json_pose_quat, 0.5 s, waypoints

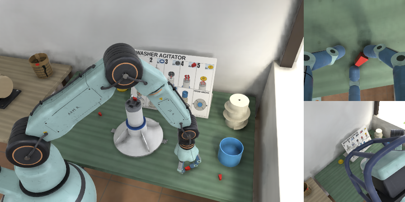R 235 -438 17, 0 0 -100, -71 -71 0, 33, tips 0 -25 146, 22 12 147, -21 12 147. Base. Camera -355 -545 976, 67 27 -69, 31 -95 -7
{"arm": {"position": [0.235, -0.438, 0.017], "rotation": [0.001, 0.924, -0.381, -0.001], "gripper": 0.033, "thumb": [0.000, -0.025, 0.146], "index": [0.022, 0.012, 0.147], "middle": [-0.021, 0.012, 0.147]}, "base": [0.000, 0.000, 0.000]}

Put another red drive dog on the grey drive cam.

{"arm": {"position": [0.235, -0.438, 0.018], "gripper": 0.041, "thumb": [0.000, -0.055, 0.148], "index": [0.015, 0.008, 0.147], "middle": [-0.015, 0.008, 0.147]}}
